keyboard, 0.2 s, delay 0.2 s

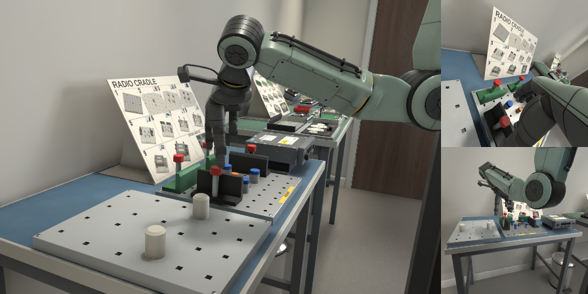R 2 201 760, 1 100 3, -13 -3 99, 109, tips 20 -8 148, 30 121 150, 8 119 150, -13 48 80. Base. Camera 1157, 1 24 97, 100 -5 0

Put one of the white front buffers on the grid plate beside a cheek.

> a8 r1 s20 q8 x33 thumb 0 6 0 index 0 -7 0 middle 0 -7 0
